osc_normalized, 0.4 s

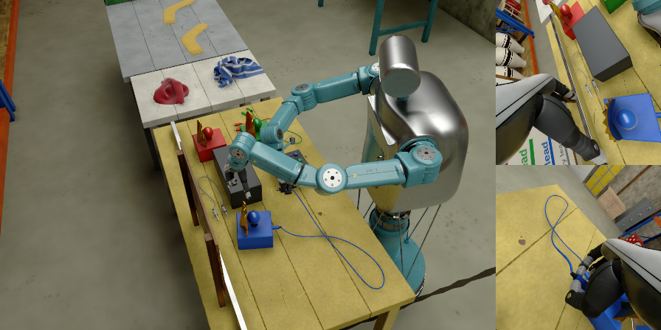R 488 75 918, 5 1 -100, -24 97 0, 2, tips 19 35 106, 20 58 107, 7 45 63. L 653 172 1050, -9 36 -93, -55 76 34, 71, tips 16 12 123, 15 -104 124, 7 -43 74. Base. Camera 615 1150 2159, 0 -70 -71, -100 6 -6

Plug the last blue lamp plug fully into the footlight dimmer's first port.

[0.000, 0.000, 0.000, 0.000, 0.000, 0.000, 1.00, 0.000, 0.000, 0.000, 0.000, 0.000, 0.000, 0.000, 0.000, 0.000, 0.000, 0.000, 0.000, 0.000, 0.000, 0.000, -0.47, 0.000, 0.000, 0.000, 0.000, 0.000, 0.000, 0.000, 0.000, 0.000, 0.198, -0.646, 0.003]
